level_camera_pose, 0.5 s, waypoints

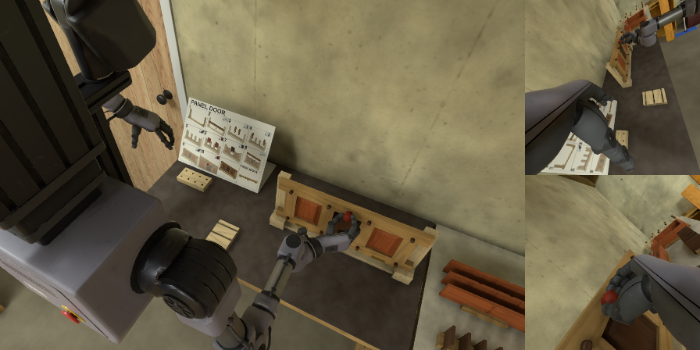R 299 905 628, 46 0 89, 88 -16 -45, 21, tips 15 28 124, 22 63 125, 5 65 125, -12 43 56, -28 40 51. L -344 767 813, -1 100 0, -100 -1 -6, 96, tips 15 12 123, 26 -105 124, 5 -106 125, -16 -106 122, -40 -102 103. Base. Camera 1141, 2 74 67, 100 -2 0
R575726407546500589588484455021t500500500i500500500m500500500r500500500l500500500 L414692453499600500400499494096t500500500i500500500m500500500r500500500l500500500 B500500500

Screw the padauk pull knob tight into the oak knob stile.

R575726407545501589579547460007t500508498i500496499m500496499
